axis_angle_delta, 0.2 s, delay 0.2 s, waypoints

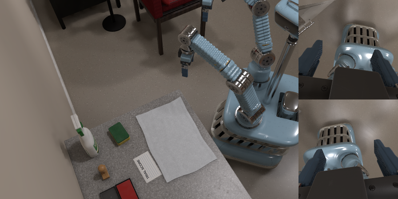R 425 -203 961, 0 0 -100, 0 -100 0, 94. L 425 203 960, 0 0 -100, 0 -100 0, 94. Camera 166 1154 2188, 26 -48 -84, -94 -34 -10

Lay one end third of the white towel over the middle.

right position: 0.0 0.0 0.0; rotation: 0.01 -1.00 0.03 0.1
left position: 0.3 1.6 0.8; rotation: 0.12 -0.26 0.96 6.2; gripper: 9.0
